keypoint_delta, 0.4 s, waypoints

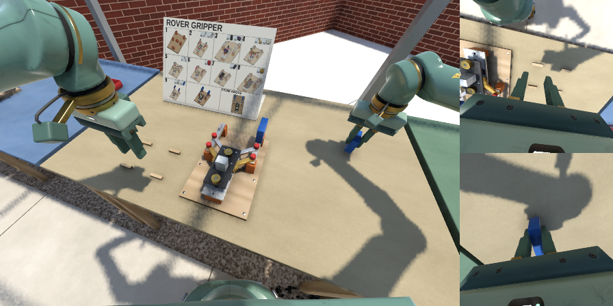R 391 384 352, 0 100 0, -83 0 55, 19. L -214 280 232, 0 100 0, -93 0 36, 33. Base. Camera 431, 0 78 62, 100 0 0

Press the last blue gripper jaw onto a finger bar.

R500485501491500506510500494 L500500500 B500500500
